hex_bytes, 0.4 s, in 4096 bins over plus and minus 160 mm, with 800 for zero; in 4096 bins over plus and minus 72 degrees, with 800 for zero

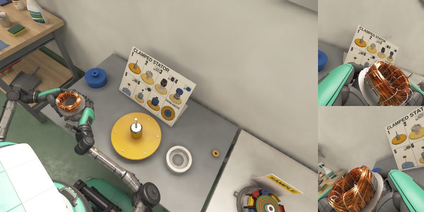R -325 732 411, -78 34 52, 55 -2 83, 96, tips 2 -12 121, 20 113 120, 3 112 123, -16 104 122, -28 102 103. L -348 730 425, 80 36 -48, -53 4 -85, 96, tips 3 12 121, 18 -113 121, 3 -111 124, -14 -108 120, -28 -102 104. Base. Camera 932, 8 85 52, 100 -10 0

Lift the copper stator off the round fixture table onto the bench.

4B67E293380080080001F8008008008008008008008008008008008008008008004BB82593E800800800061800800800800800800800800800800800800800800800800800800
